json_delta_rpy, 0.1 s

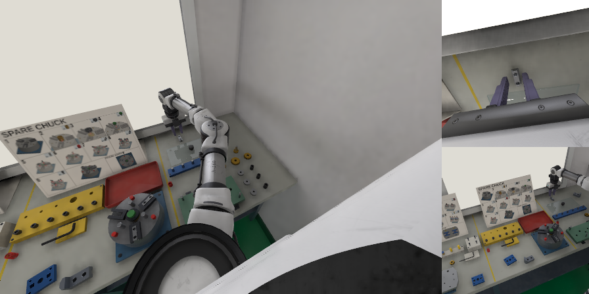R 911 -83 899, 0 0 -100, 8 -100 0, 29. Base. Head -26 49. Camera 240 -34 1479, 60 -29 -75, -44 -90 0

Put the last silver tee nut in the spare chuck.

{"arm": {"position": {"x": -0.3, "y": -0.6, "z": -6.2}, "grip": 0.22}}
